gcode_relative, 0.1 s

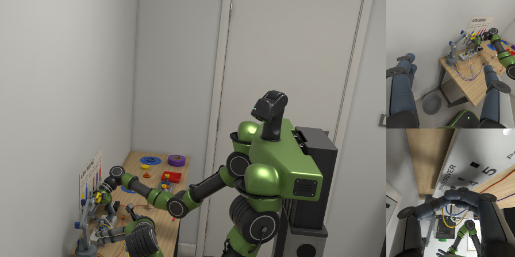R 672 -292 51, -14 59 -80, -89 -43 -16, 0, tips 0 -8 129, 12 -2 127, -12 14 132. L 500 138 315, 67 -63 -39, -63 -76 14, 126, tips 0 75 145, 12 -74 147, -12 -74 147. Base. Camera 255 1310 1046, 3 -95 -30, -99 -6 9

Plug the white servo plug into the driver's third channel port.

T1 M100 (thumb) 0.0 -3.1 2.1
T1 M100 (index) 0.0 2.0 1.1
T1 M100 (middle) 0.0 1.9 2.0
